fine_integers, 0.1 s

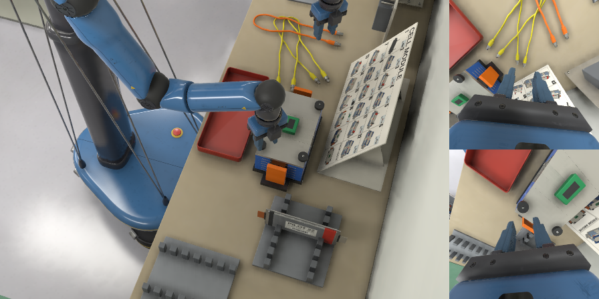R 526 -191 175, 0 0 -100, 70 72 0, 37. L 591 208 199, 0 0 -100, 72 70 0, 37. Base. Camera 704 -1035 1677, -16 46 -87, 95 31 -2
52589,-19106,17530,-11846,-29071,48,3720,59056,20807,19872,-12173,-28913,-5,3739,0,0,0

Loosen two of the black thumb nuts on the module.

52211,-18679,16896,-17781,-25948,-35,3720,59897,17295,18936,-18142,-25592,-18,3740,4,3,1
